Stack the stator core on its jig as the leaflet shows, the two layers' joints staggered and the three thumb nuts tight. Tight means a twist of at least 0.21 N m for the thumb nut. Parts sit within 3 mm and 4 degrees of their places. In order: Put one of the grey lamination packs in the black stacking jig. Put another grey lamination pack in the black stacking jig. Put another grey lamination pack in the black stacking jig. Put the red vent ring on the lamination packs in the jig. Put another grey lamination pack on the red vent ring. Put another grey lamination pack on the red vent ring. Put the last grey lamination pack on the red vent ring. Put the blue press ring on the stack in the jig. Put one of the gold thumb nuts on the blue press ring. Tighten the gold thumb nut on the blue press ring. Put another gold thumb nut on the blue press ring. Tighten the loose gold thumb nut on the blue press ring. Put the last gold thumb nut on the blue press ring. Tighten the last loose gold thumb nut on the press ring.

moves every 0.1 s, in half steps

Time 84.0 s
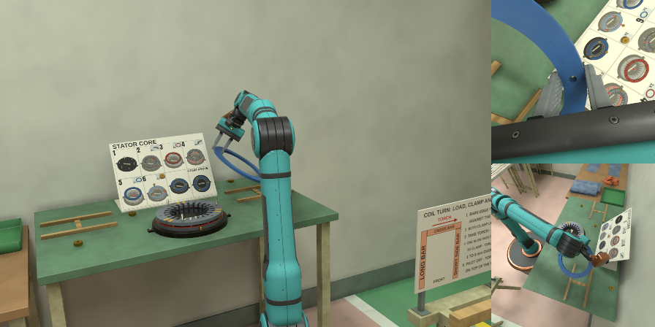C513 R465597730444583505418444509029

R422494416501528497500
R423494415501528497500
R423494415501528497500
R425494415500528496500
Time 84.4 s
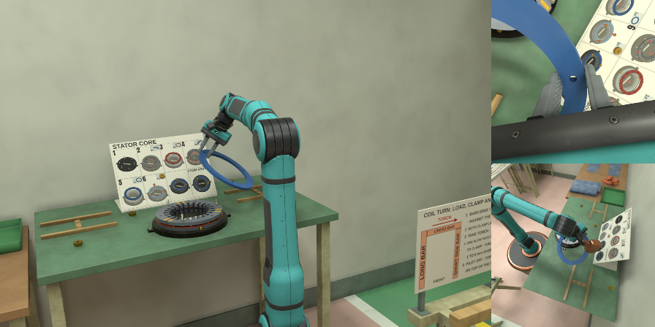C513 R452597716446583515420444523029

R425494415499528496500
R428496416499528496500
R428494416499528498500
R430496415501528497500
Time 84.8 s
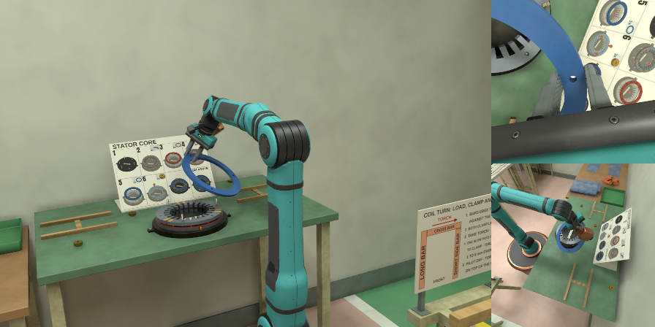C513 R440597703450583524425444536029

R430494415499526498500
R436504419499524498500
R444524429499522498500
R460538449499516498500
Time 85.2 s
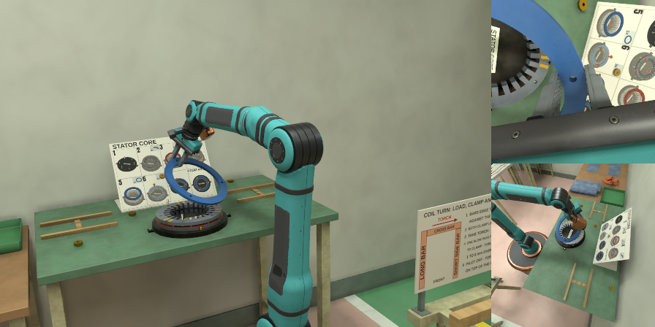C513 R429598690454583532432444547029

R477542468
R492532484
hold
hold
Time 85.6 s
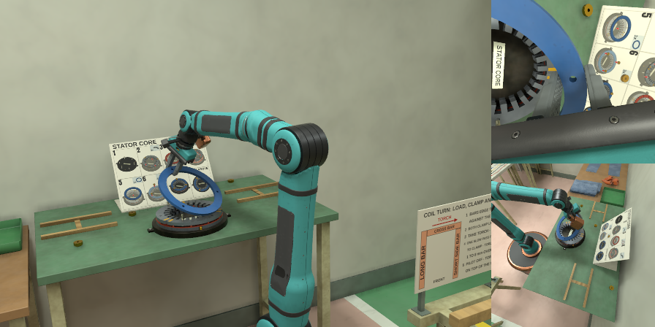C513 R425605686455583534434444549029

hold
hold
R504496499497500497500
hold
R502500499496500495500
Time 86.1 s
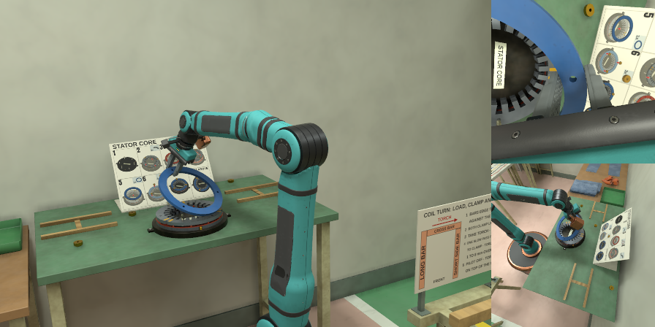C513 R426605686455583533433444550029

R500508500496502491500
R495524504493502486500
R486542509486502480500
R482552513483500477500
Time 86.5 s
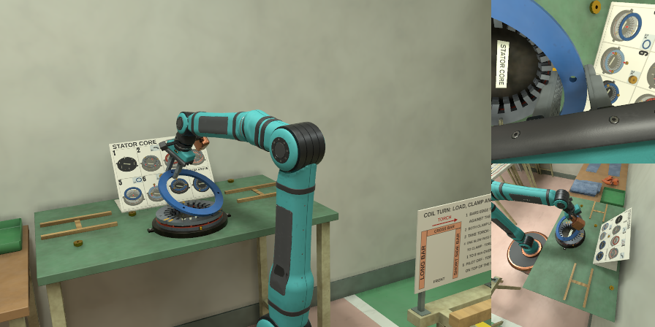C513 R425609687461587531431450552029

R480550514483500477500
R485540510483500478500
R488532507484500480500
R489528506487500482500
